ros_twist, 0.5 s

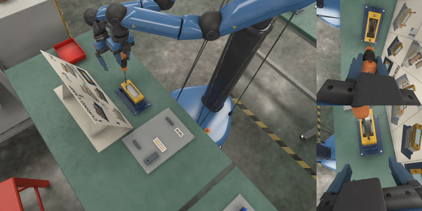R 513 -294 952, 0 57 -82, 100 0 -1, 92. L 520 -201 1076, -1 0 -100, 100 -4 -1, 31. Base. Camera 844 347 1824, -35 -34 -88, -76 65 5

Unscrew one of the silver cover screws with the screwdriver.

right_twist: {linear: {x: 0.000, y: 0.000, z: 0.000}, angular: {x: 0.00, y: 0.00, z: 0.00}}
right_gripper: {position: 0.092}
left_twist: {linear: {x: -0.001, y: 0.001, z: 0.006}, angular: {x: 0.00, y: 0.00, z: -0.04}}
left_gripper: {position: 0.000}
cmd_vel: {linear: {x: 0.000, y: 0.000}, angular: {z: 0.000}}
